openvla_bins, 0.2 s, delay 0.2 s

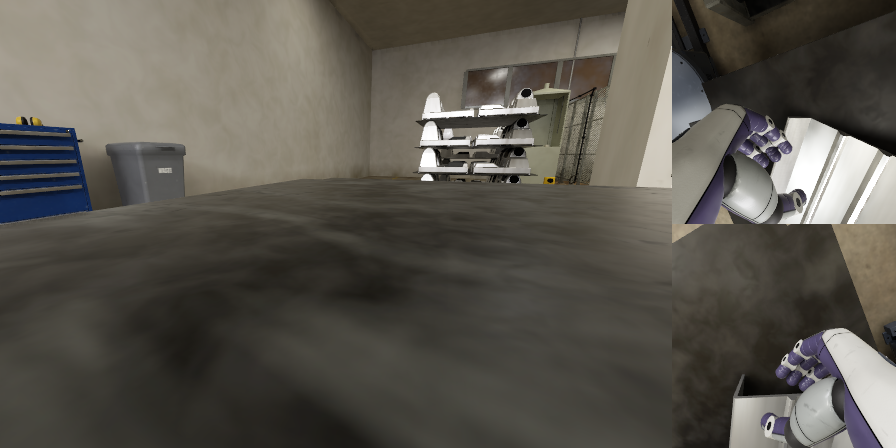R -589 313 -701, 84 53 8, -54 84 6, 39, tips 15 20 124, 21 74 125, 4 74 126, -12 74 122, -27 77 110. L -413 274 -438, -9 83 -55, 1 -55 -83, 39, tips 15 -20 124, 21 -74 125, 4 -73 125, -13 -74 122, -27 -76 109. Base. Camera 767, 0 -97 -24

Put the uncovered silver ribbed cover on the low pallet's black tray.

131 139 131 128 128 128 103 128 128 128 128 128 128 128 128 128 128 128 128 128 128 128 150 126 111 118 156 127 103 128 128 128 128 128 128 128 128 128 128 128 128 128 128 128 128 128 128
